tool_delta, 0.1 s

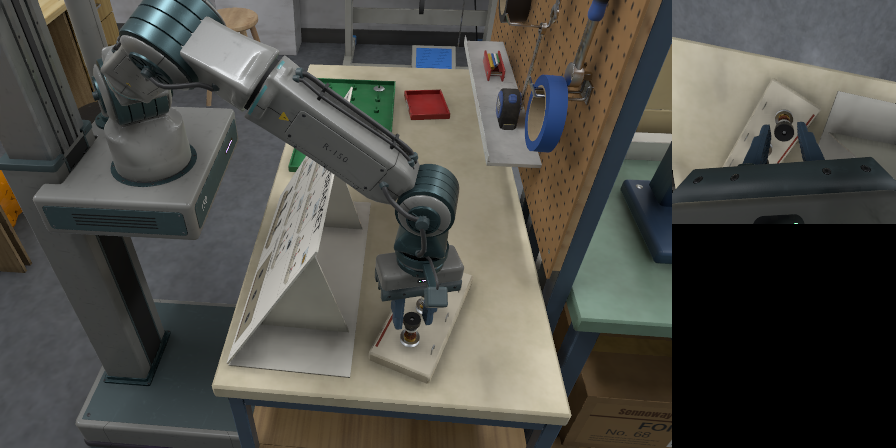R 105 641 512, 0 100 0, -99 0 -17, 35. Base. Camera 1546, -1 66 75, 100 1 0

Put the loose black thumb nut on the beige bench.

R499500500500500500474 B500500500
